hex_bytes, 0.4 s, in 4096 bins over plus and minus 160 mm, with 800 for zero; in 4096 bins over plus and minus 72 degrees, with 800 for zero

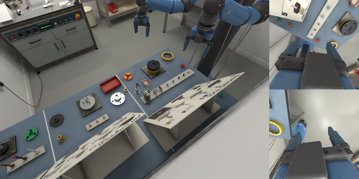R 25 548 914, 0 100 0, -81 0 58, 94. L 299 452 554, 0 100 0, -81 0 58, 94. Base. Camera 680, -4 82 57, 100 5 0

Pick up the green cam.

81178880880180081D1887D17B282C8027FF80E188800800800
